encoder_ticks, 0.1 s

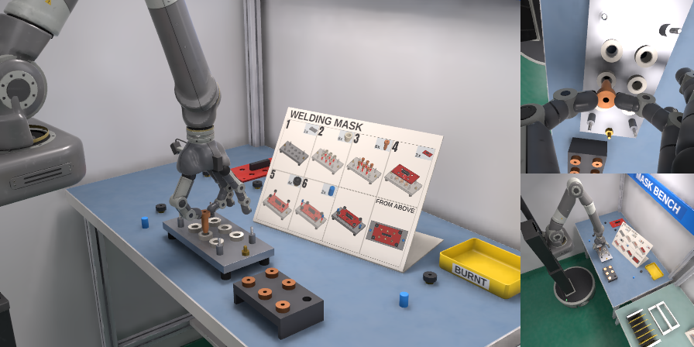R joints 0 33 -16 134 26 19 -48, 413 -96 97, -1 0 -100, 100 -1 -1, 19, tips 0 -23 157, 30 95 176, 0 19 159, -30 95 176. Torso joints 892. Base. Camera -346 -1154 685, 62 70 -36, 74 -67 -3
2051,2423,1868,3577,2343,2267,1502,19,0,-23,157,30,95,176,0,19,159,-30,95,176,892,0,0,2048

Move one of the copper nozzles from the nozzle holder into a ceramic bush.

2076,2433,1891,3576,2358,2250,1489,4,0,-8,148,30,96,176,0,-8,143,-30,95,176,892,0,0,2048
